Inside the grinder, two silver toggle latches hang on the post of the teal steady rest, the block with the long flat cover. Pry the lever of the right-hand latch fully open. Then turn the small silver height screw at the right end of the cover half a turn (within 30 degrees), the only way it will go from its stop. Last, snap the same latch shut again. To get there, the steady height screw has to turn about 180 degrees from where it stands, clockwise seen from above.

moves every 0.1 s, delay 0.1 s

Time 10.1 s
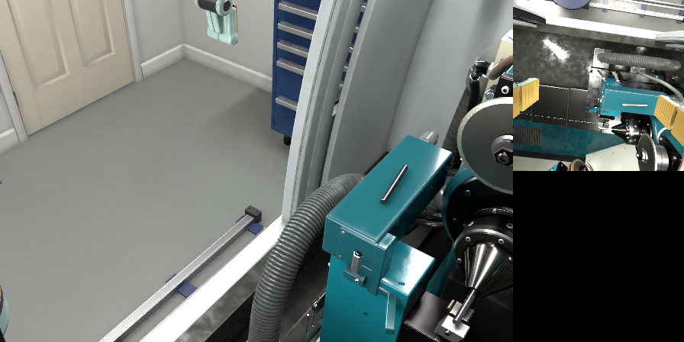C539 R509565402502600501565498576176e392494421

hold
B500502498
B500509494
B500518488
B500527482
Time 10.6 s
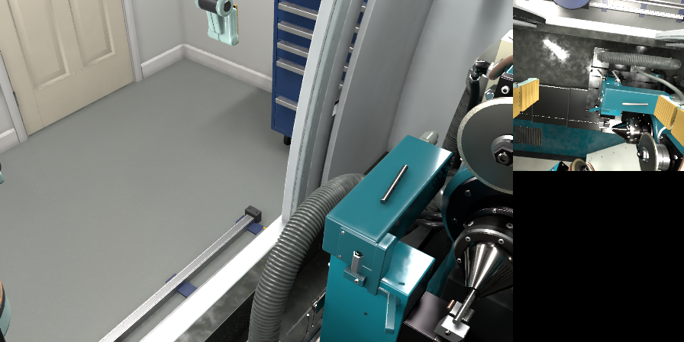C539 R509565402502600501566498575176e392494421

B499535476
B498542471
B497550466
B496556462
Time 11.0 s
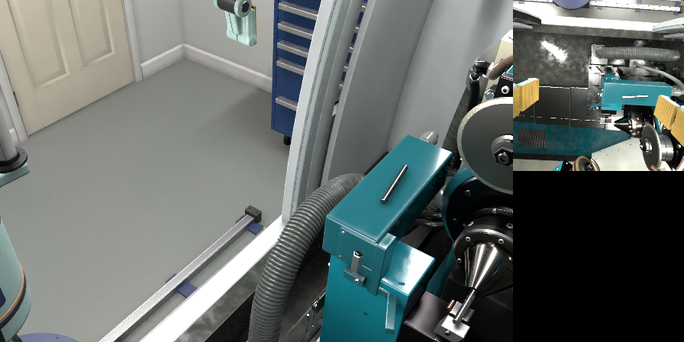C539 R515565401502600502570497571176e400494428

B494561459
B491565457
B489567454
B487569453
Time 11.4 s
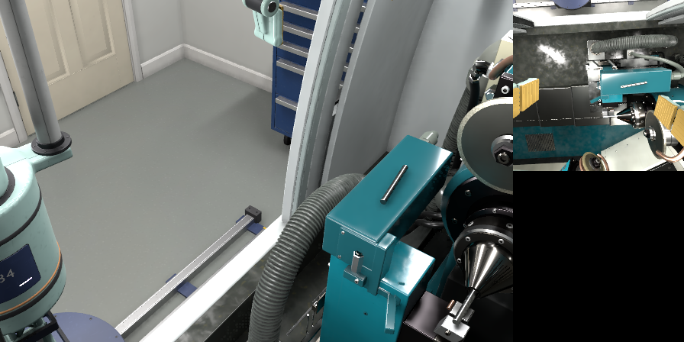C539 R526565399502600502579497561176e413494439

B484569453
B482567454
B480563456
B479559458
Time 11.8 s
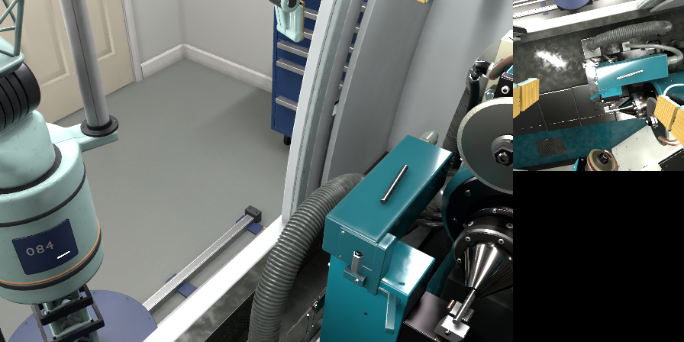C539 R533565398502600501587497549176e427494454

B479555460
B480548464
B481542468
B483534474
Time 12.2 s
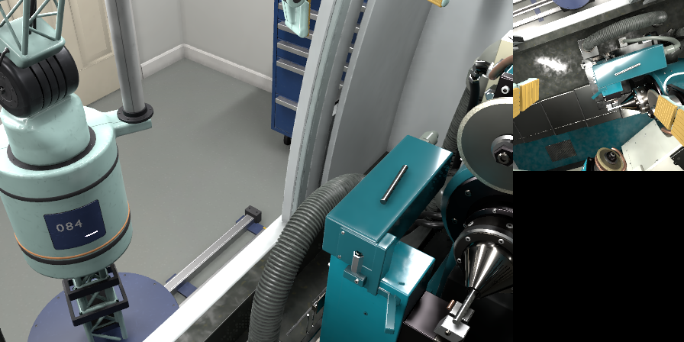C539 R536565399502600501592498540176e438494466

B486527480
B490519485
B494511491
hold
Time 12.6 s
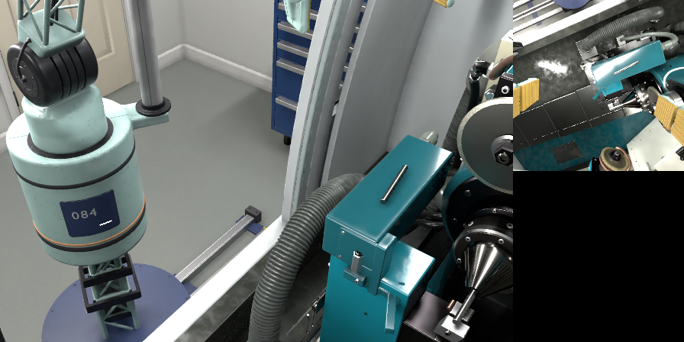C539 R537565400502600501594498534176e444494473

hold
hold
hold
hold
hold
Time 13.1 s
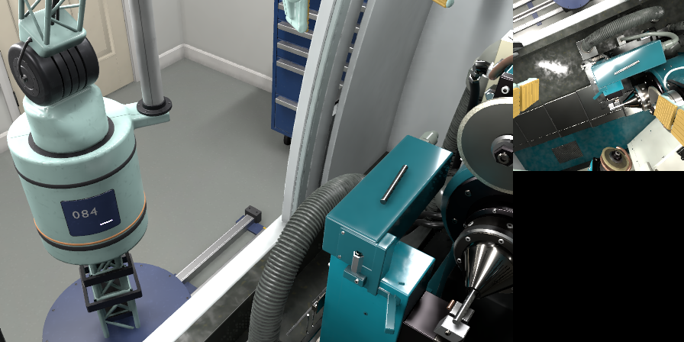C539 R537565400502600500594498534176e444494474

R495513498502504499460
R490527496505509499460
R484540493508514498460
R482546492509516498460
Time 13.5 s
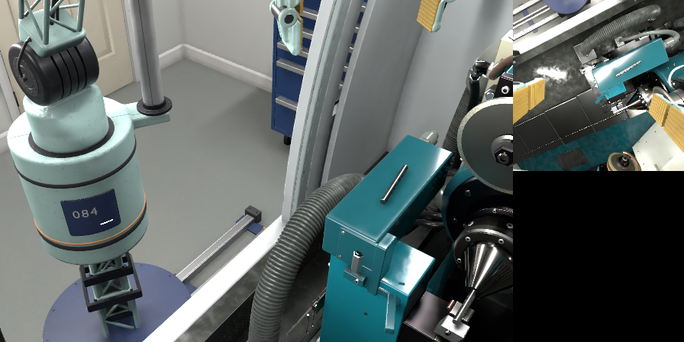C539 R534573398503600505597496525156e443494473

R480549492509516498460
R481551491509517498460
R481551491509517498460
R480550492509517498460
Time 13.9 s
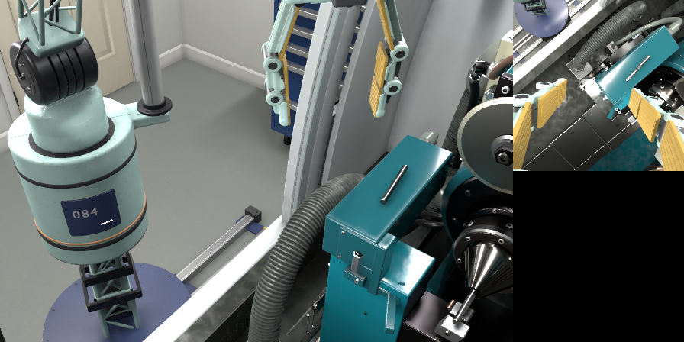C539 R526594394509598517600491499098e439494467

R480550492509517498460
R481551492509517498460
R482550492508517498460
R483549493508517498500
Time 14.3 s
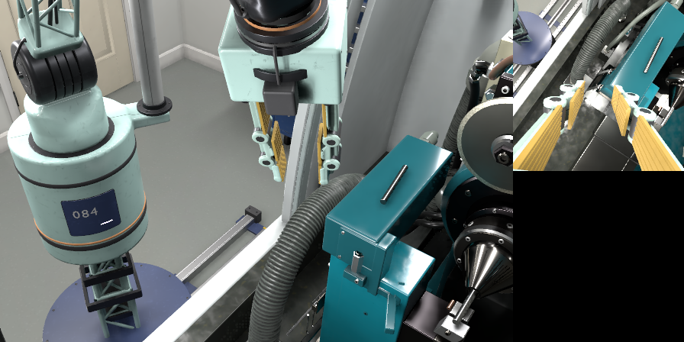C539 R519613391517595526597489476048e436497459

R484549494508517498500
R486551494508517498500
R490551496508517499500
R493551497508517499500
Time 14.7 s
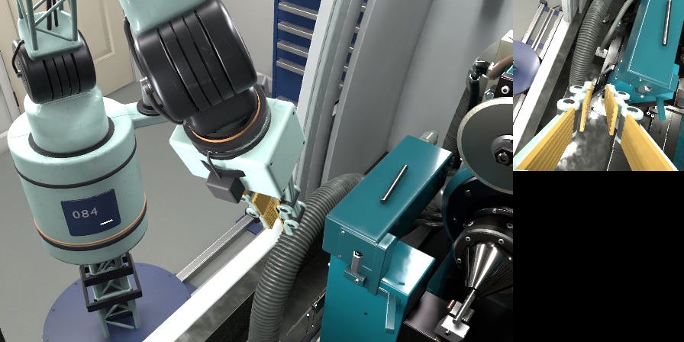C539 R512635388528590533587491451022e435501448

R497551498508517498500
R499550500508517498500
R501549501508517498500
R503547501507516499500
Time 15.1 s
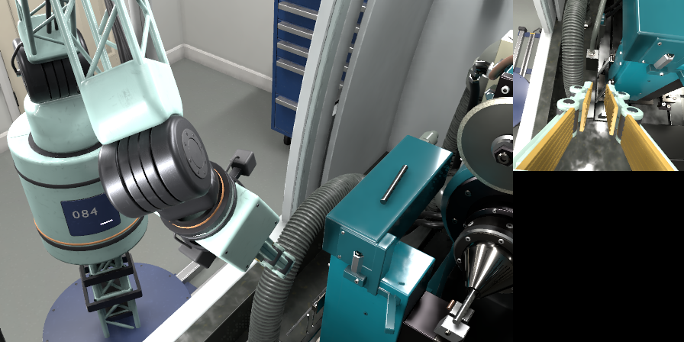C539 R510660387540583538570499428022e436508435

R502537501506514499500
R502528501504511499500
R500515501
hold
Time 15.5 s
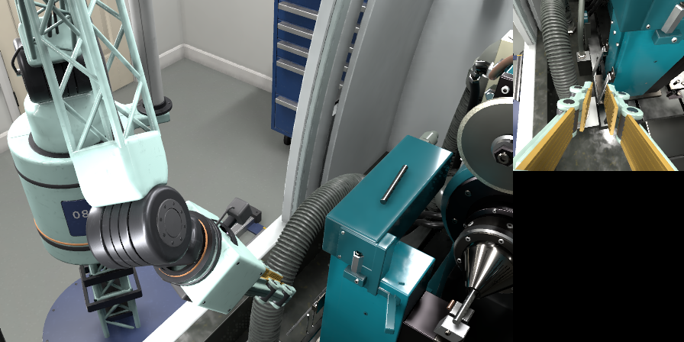C539 R510675387549579537555505417022e437516424

R500500500499500500500
hold
hold
R502512500501502502500
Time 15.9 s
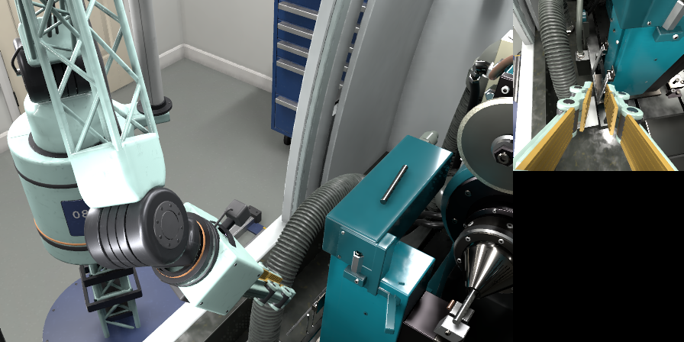C539 R510676387549579536555504417022e437516424

R504525500501504504500
R505538499502505506500
R504541500501505506500
R506540501501505506500
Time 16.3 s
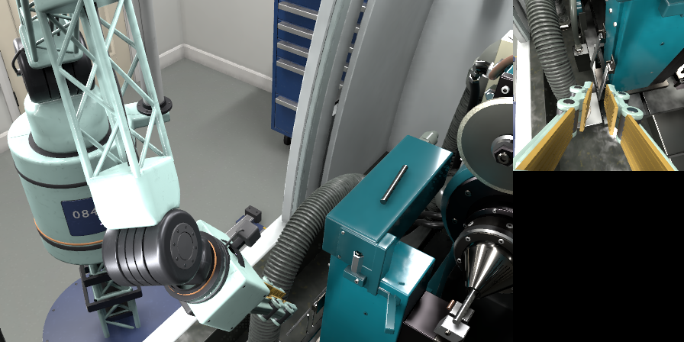C539 R512687387546581536550510414022e441521419

R507536504500504505500
R508528505499503503500
R508523507
R509518508
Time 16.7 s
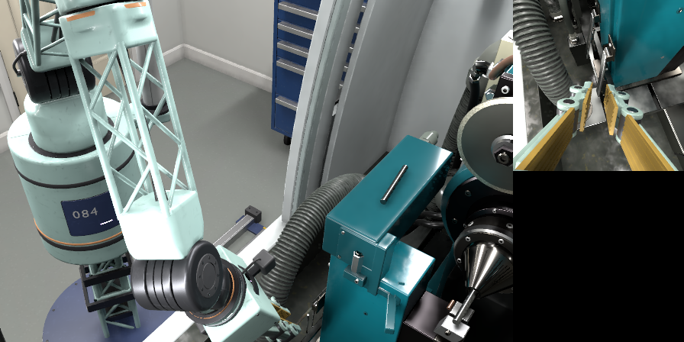C539 R515702388543583535545514412022e448529413

R508516507
R506510504
R502505502
R500500502
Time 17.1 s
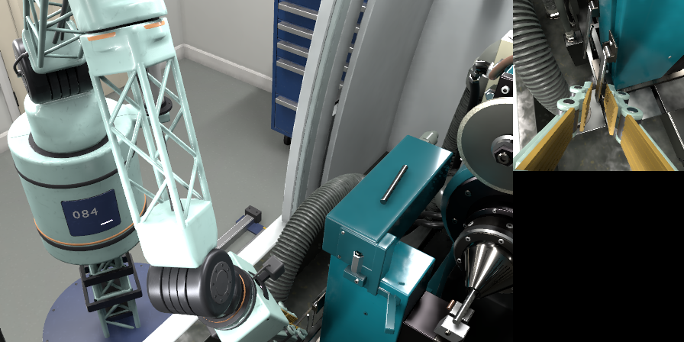C539 R518707391543583535545513412022e453533411

R498499502500501500500
R497498503
R496498503502501501500
R496498503505504502500
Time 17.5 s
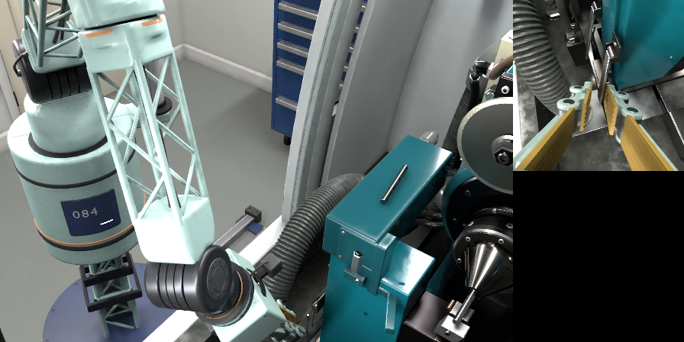C539 R517707392543583534544513411022e452532412

R496498503508506502500
R495497505510508502500
R494497506512509503500
R492495508513509504500
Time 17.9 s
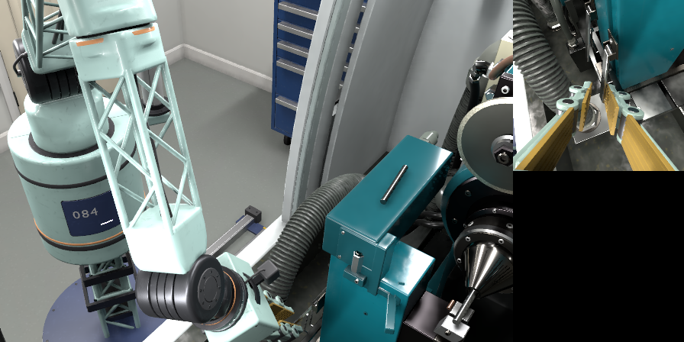C539 R515706392545580539535524410025e451533410

R491493509514509504500
R493492508514510504500
R495494506515510504500
R495493505514510504500
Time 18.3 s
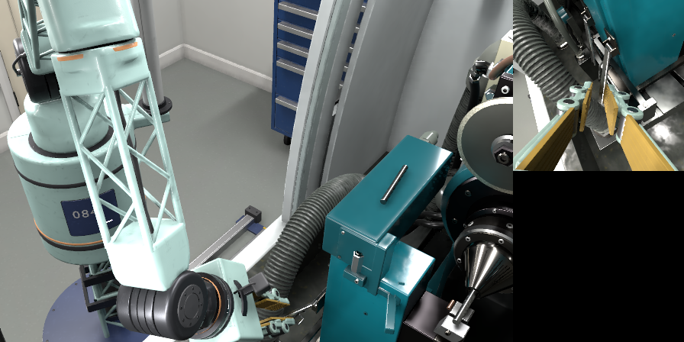C539 R512704395547575546522541411022e448536406

R495492504514511504500
R496493504515511504500
R496492504515510503500
R496491504514510503500
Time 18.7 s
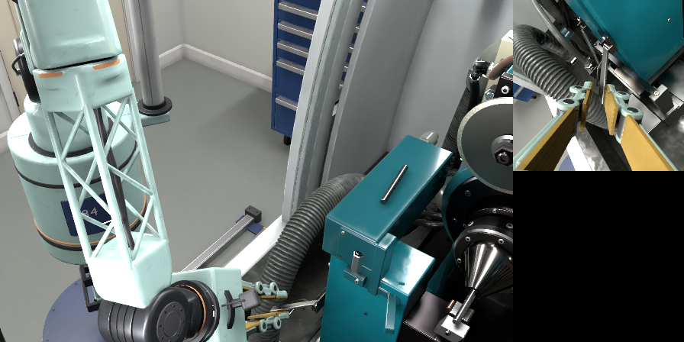C539 R510701397552567554503561421022e445538402

R497490504514510503500
R498491503511508502500
R499492502508506501500
R499494502505503501500
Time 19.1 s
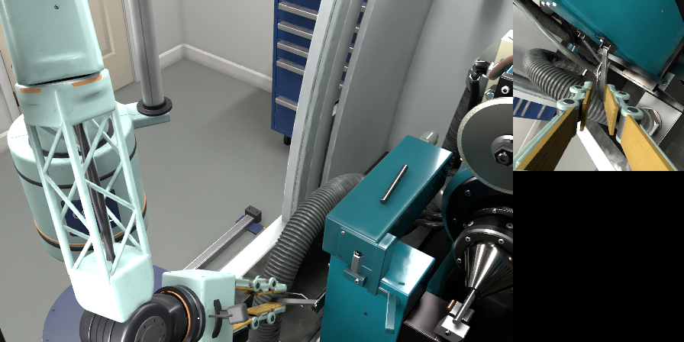C539 R508697399557559557491573433022e441540399

hold
R500498501
hold
R499498500
R494495493
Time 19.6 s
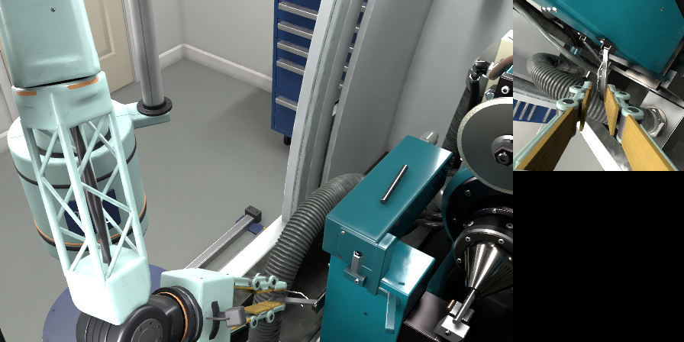C539 R508697399557558558489575435023e440540398

R488491486
R487484479501500500500
R494479478503501500500
R508471480507502501500
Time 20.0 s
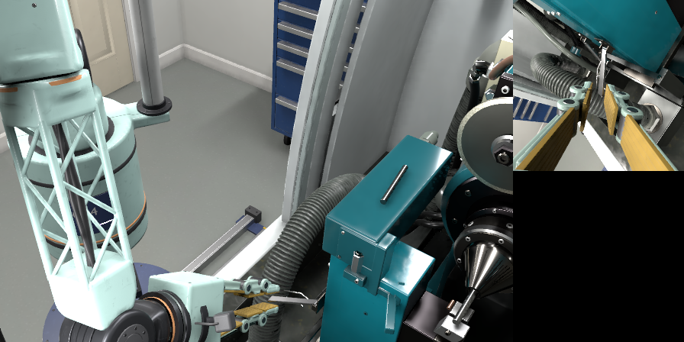C539 R505694395558558558490576435022e437539398

R519465483511502503478
R527462485513502503500
R529461485514502502500
R529461484516502501500
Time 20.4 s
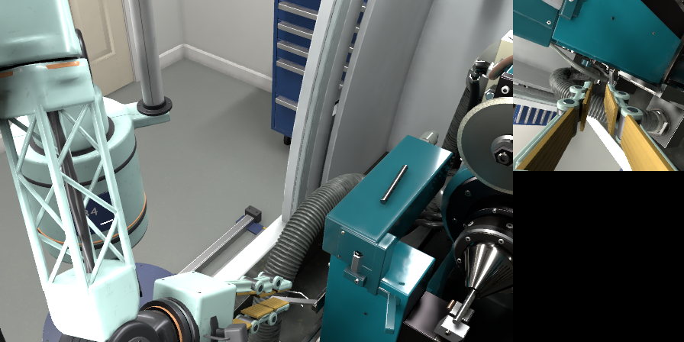C539 R510679387557552564484583446022e437539398

R530462485517502501500
R527466485517500500500
R524470488516499499500
R520478489514499498500
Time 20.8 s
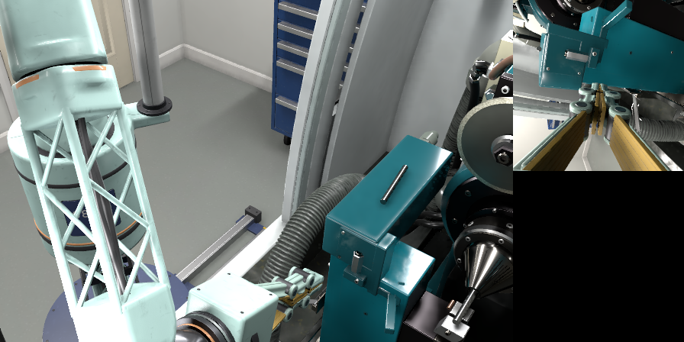C539 R521663380555541573480591465000e443544396

R515484494511499497500
R509491497507500497500
R504498499
hold
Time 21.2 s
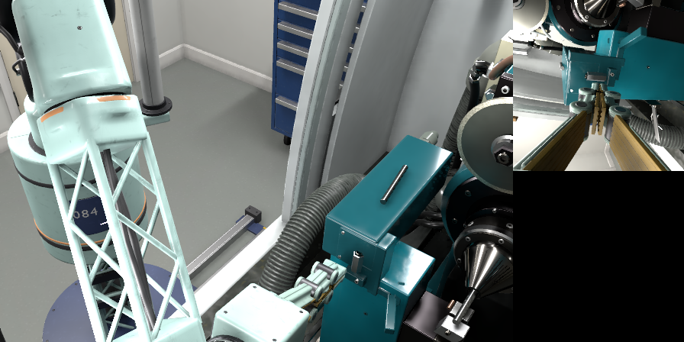C539 R527656377553531579481595476000e447552392

hold
R514502497501496499500
R527503496501491499500
R531504499500490500500
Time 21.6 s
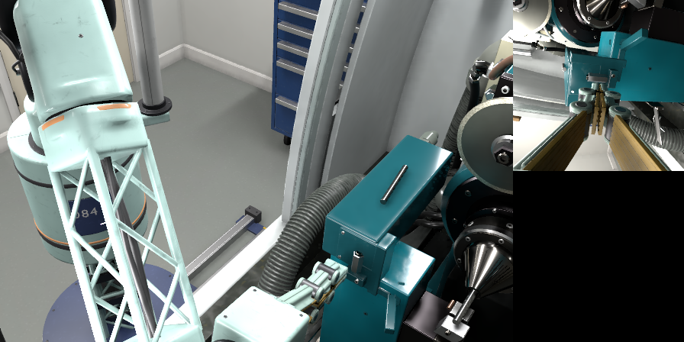C539 R529655377553528580483596478000e449554391

R522501507501493499500
R511499510501497499500
R504501511
R501500514500501499500
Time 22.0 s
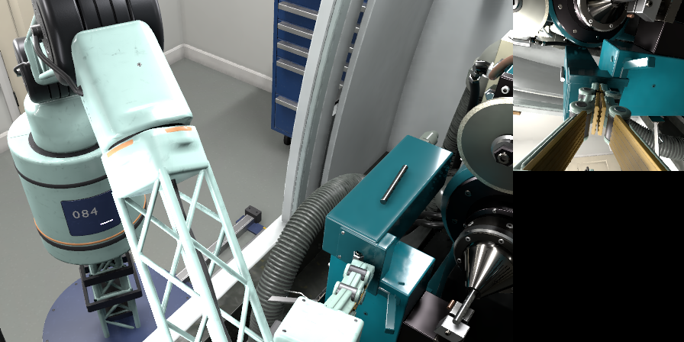C539 R538656377543528586485596476000e458563390

R501500518500502499500
R501501517500508500500
R501501517500515500500
R501501518500518501500
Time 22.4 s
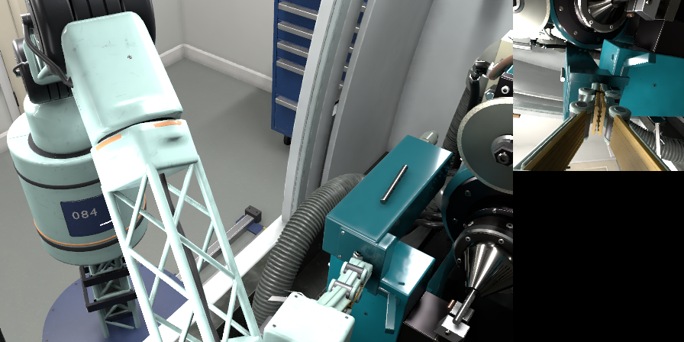C539 R537656378549527583485596477000e455558391

R503501517501518501500
R505501517501517501500
R507500517501515501500
R509500517500514502500
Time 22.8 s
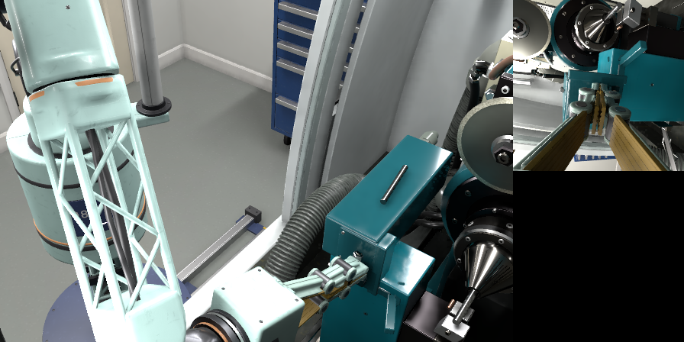C539 R535656379573526563480597484000e444543397

R510500516501514502500
R511500515501514502500
R510500512501513501500
R504500506501506501500
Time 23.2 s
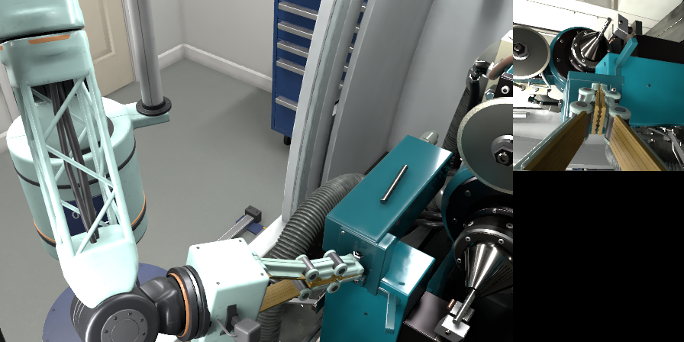C539 R533656381587527542476596489000e437532405

R499500499502497501500
R500500494501487501500
R503500492500481500500
R505502491500478500500
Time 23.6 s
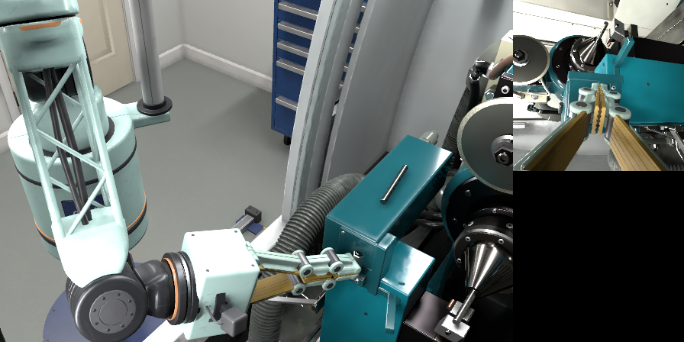C539 R532656381590527534474596493000e436531406

R505501493501478500500
R507501495501479500500
R508501497500480499500
R508501498500480498500
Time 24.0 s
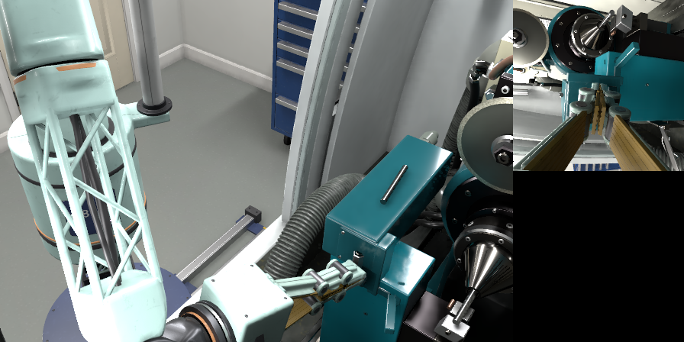C539 R534656377573528562476596484000e443543397

R508500500501480498500
R510501502501481499500
R509500505501482499500
R506500509501489499500
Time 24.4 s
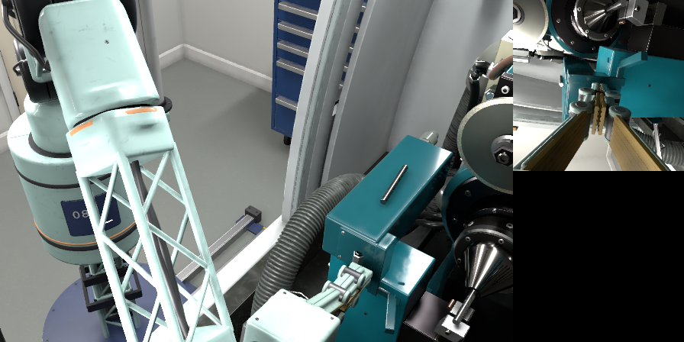C539 R536656376554529579482596478000e454557391

R502501512502496499500
R500500515
R500500518501502499500
R500500517500508499500
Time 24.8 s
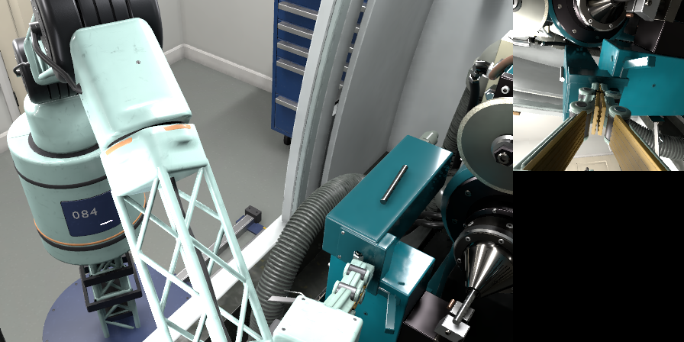C539 R538656378543528586485596476000e458561390

R500500517500515500500
R501500518501518500500
R503500517501519501500
R504500517501517501500
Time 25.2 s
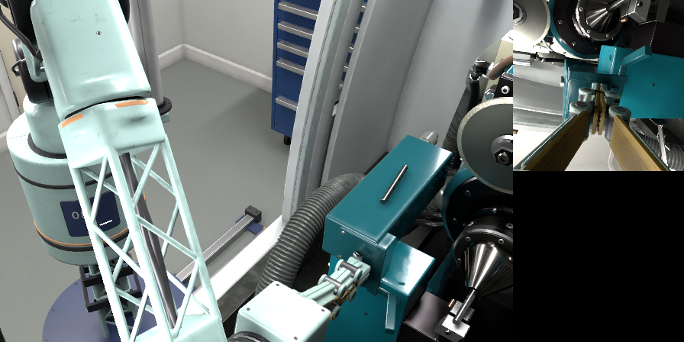C539 R536656379561527574482596480000e449550394

R506500517500516501500
R509500517500515502500
R510500516501514502500
R511500515501514501500
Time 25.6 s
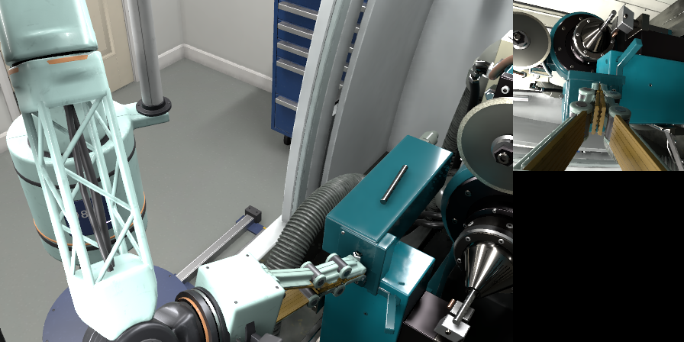C539 R534656380580526554478596486000e440537401

R510500512502513501500
R504500506501506501500
R499500498501497501500
R500500494501487501500
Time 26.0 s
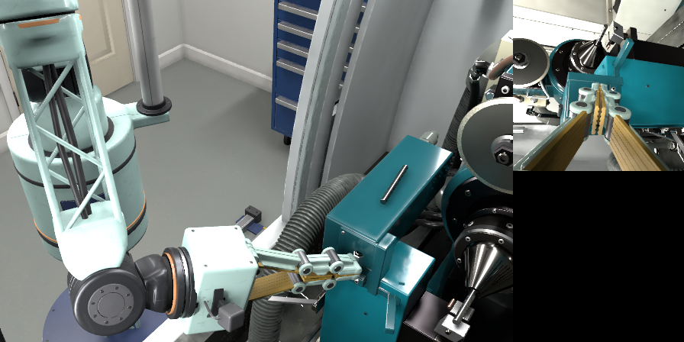C539 R533656382591527530474596493000e436529408

R503500492501481501500
R505502491501479500500
R505501493500479499500
R506501495500480499500
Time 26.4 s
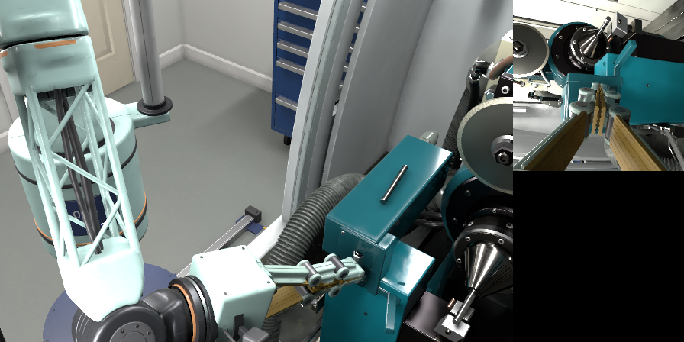C539 R533656379582528550475596488000e439536401

R508501497501480499500
R508501498501480499500
R509501500501480499500
R509500503501480498500
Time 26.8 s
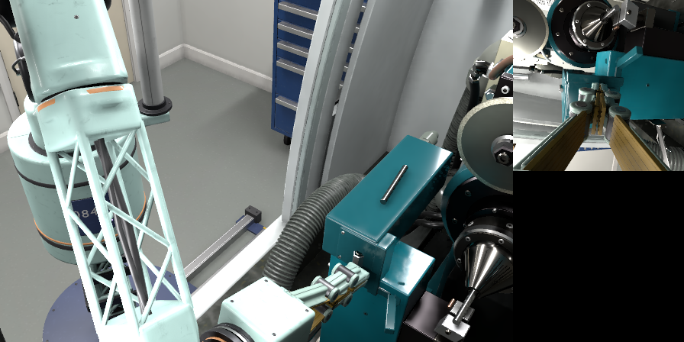C539 R535656376563529572479596480000e448550393

R509500505501482498500
R506501508501489499500
R502500512
R500499515
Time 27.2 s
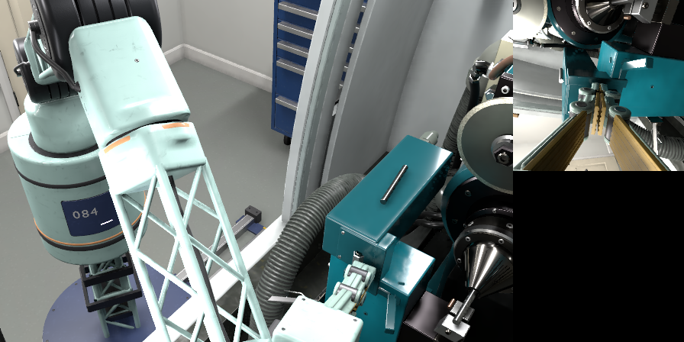C539 R538656377543529585485596475000e458562390

R500499518501502499500
R501499517501508499500
R500500517501515499500
R501499518501518500500
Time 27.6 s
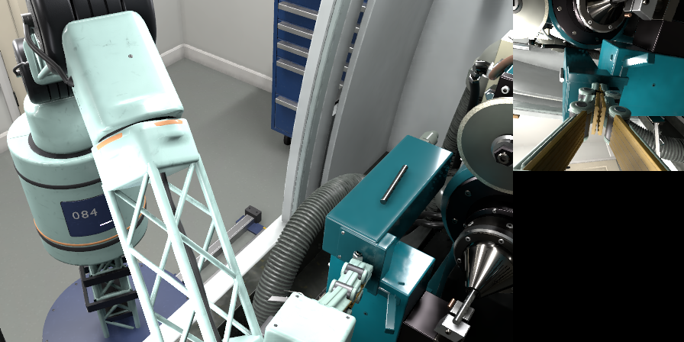C539 R537656378549528583485596477000e455558391

R503499518500518501500
R505499518500517501500
R506499517501516501500
R508499517501515501500
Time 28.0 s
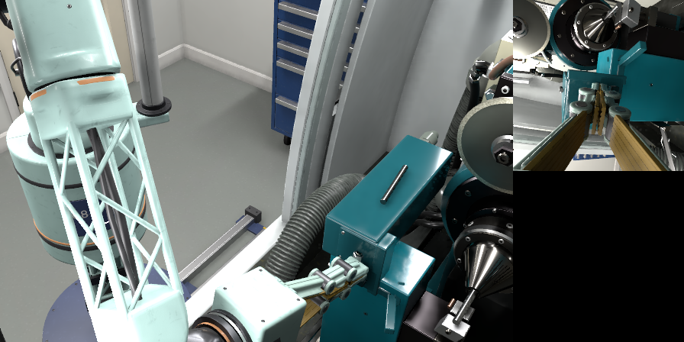C539 R535656379573527563479596483000e444543397

R510499517501515501500
R511499515502515501500
R510499513502513501500
R504499505502506501500
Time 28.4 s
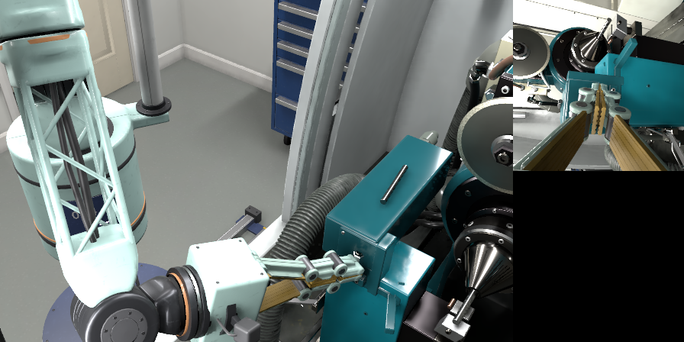C539 R533656381588527538475596490000e437532405

R499499499
R499500498
hold
hold
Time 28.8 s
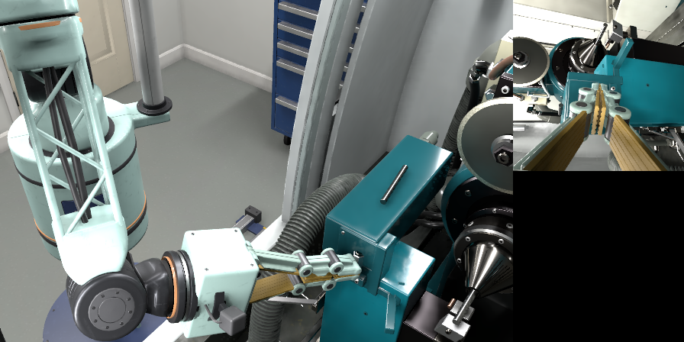C539 R532656381590527533474596493000e436529407

R491500499499502504500
R480502500497504508500
R471510507495505512500
R472525514495505515500
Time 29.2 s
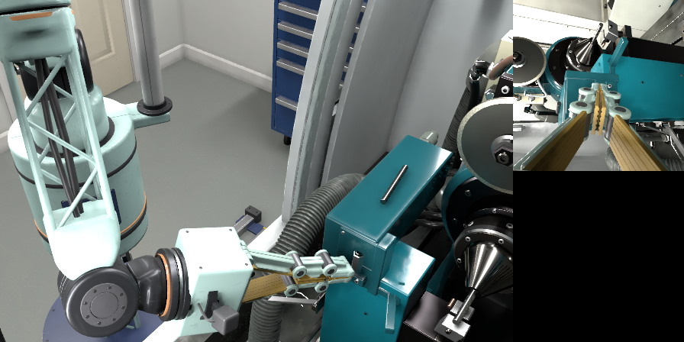C539 R528656381590532531469595492000e433526409

R473534522495505516500
R473539525495505518500
R475544525495504519500
R478545523495504518500
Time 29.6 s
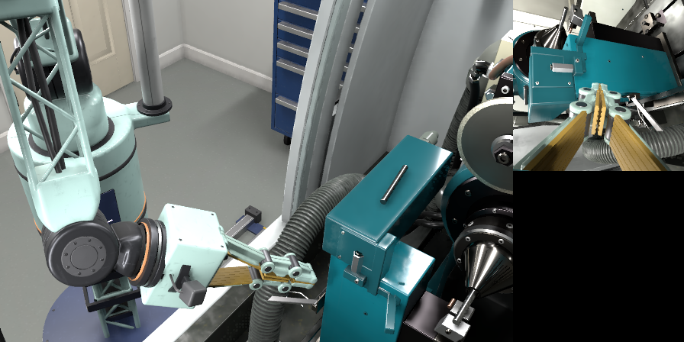C539 R516669389584551522450586490000e429518417

R482544521496504517500
R486540518497503516500
R491534512498502512500
R496528507499502508500
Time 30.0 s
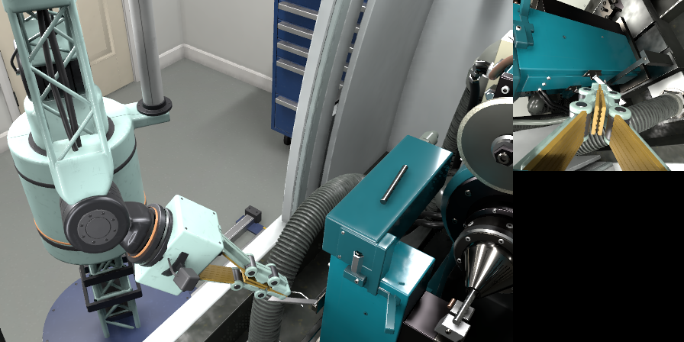C539 R508687397573567514433574490000e433517420

R499523503
R501520500500501501500
R502519497500502500500
R504519496500503499500
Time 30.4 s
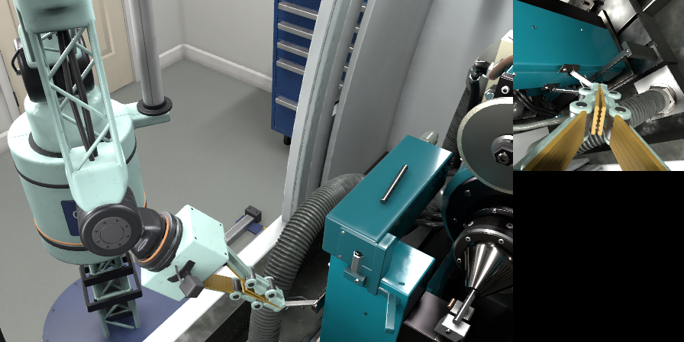C539 R507697399569571512429570491000e437522416

R507518496500503498500
R508517494500503498500
R509514494500503498500
R509511494500503498500
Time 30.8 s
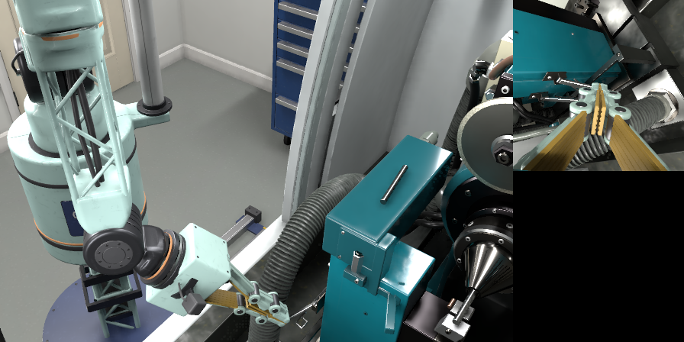C539 R510705397571570509431572494000e441529409

R506507496
hold
hold
R502502499
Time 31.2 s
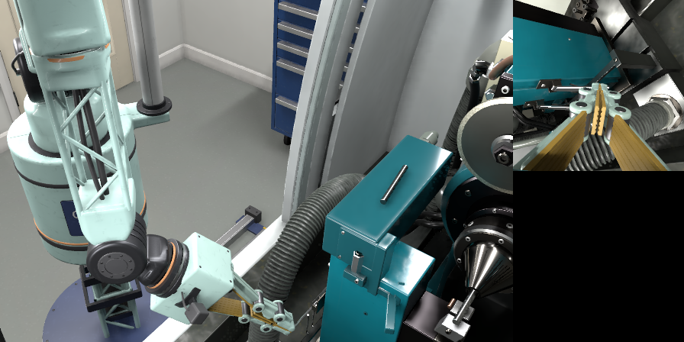C539 R512708395573568508432573496000e443533406

R501501499
R495495498
R487486498500501500540
R480475499500501501540
